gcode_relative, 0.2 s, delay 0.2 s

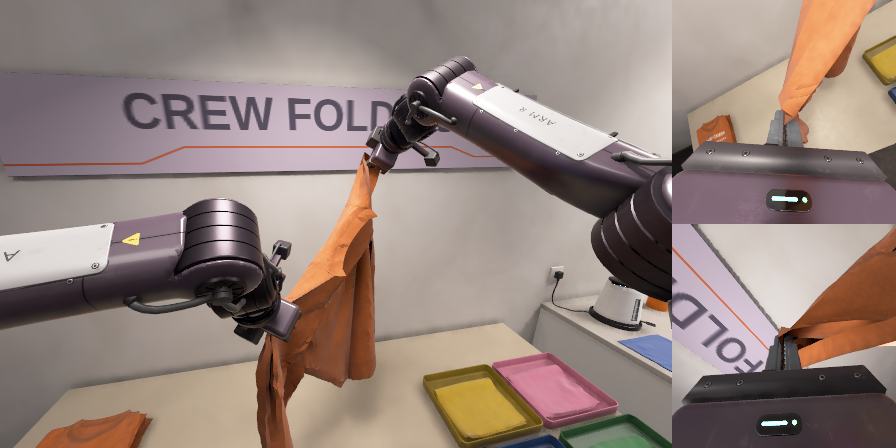R 764 -235 887, 92 10 -38, -38 48 -79, 3. L 549 19 596, 63 -6 -77, -43 -85 -29, 3. Base. Head -10 15. Camera 148 -34 897, 95 -17 -26, -17 -98 -1

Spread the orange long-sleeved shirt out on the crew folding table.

T1 G91 G1 X4.5 Y-8.5 Z-18.6 A-5.0 B2.0 C2.2 S4.1
T2 G91 G1 X-5.9 Y4.4 Z3.9 A1.8 B1.9 C-0.9 S1.1
